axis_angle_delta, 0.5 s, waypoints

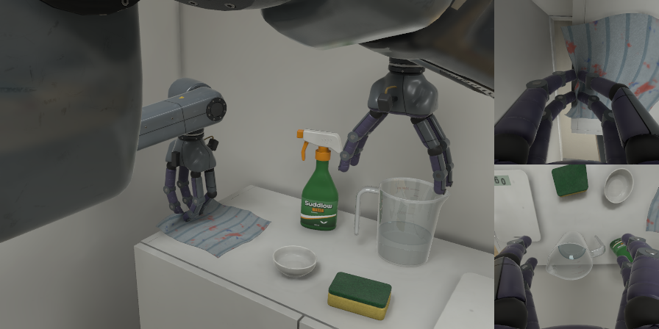R 704 -116 996, 0 0 -100, 0 100 0, 151, tips 22 -87 176, 22 87 176, -22 87 176, -22 -87 176. L 623 318 824, 0 5 -100, 1 -100 -5, 0, tips 22 10 177, 22 -8 178, -22 -8 178, -22 11 177. Camera -94 -369 1290, 76 56 -34, 59 -81 1

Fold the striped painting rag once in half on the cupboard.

right position: 0.0 0.0 0.0
left position: 0.1 -2.3 1.4; rotation: 1.00 0.01 0.00 21.9; gripper: 0.0; thumb: 0.0 -1.7 -0.7; index: 0.0 2.4 -1.1; middle: 0.0 2.3 -1.1; ring: 0.0 -2.1 -1.0
